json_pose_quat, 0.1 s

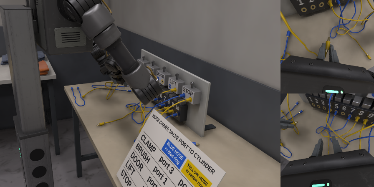R 399 21 196, 56 32 -76, 50 -87 0, 30. L 427 240 145, 41 -36 -84, -65 -76 1, 13. Base. Camera -240 -1161 687, 48 80 -37, 86 -51 3
{"right": {"position": [0.399, 0.021, 0.196], "rotation": [0.090, -0.907, -0.242, -0.332], "gripper": 0.030}, "left": {"position": [0.427, 0.240, 0.145], "rotation": [0.102, 0.899, -0.333, 0.265], "gripper": 0.013}, "base": [0.000, 0.000, 0.000]}

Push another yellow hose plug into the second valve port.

{"right": {"position": [0.400, 0.021, 0.196]}, "left": {"position": [0.489, 0.232, 0.128], "rotation": [0.060, 0.937, -0.202, 0.279], "gripper": 0.000}}
